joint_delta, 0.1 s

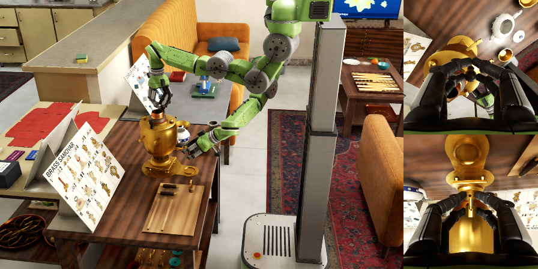R joints -62 2 28 52 102 82 152, 494 141 113, 78 -12 -61, 15 99 0, 13, tips 19 -14 147, 18 14 147, -18 16 147, -18 -15 147. L joints -17 28 62 11 44 -126 105, 634 41 299, -2 1 -100, -72 -70 1, 0, tips 18 9 143, 18 -5 141, -18 -17 146, -18 18 146. Torso joints 823. Base. Camera 162 1730 1111, 14 -86 -49, -99 -15 -2

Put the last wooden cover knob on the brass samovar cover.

R497497502503497504501501i500500500m500464479r500535480 L500495499503497505497500t500498499i500502499m500516494r500484494
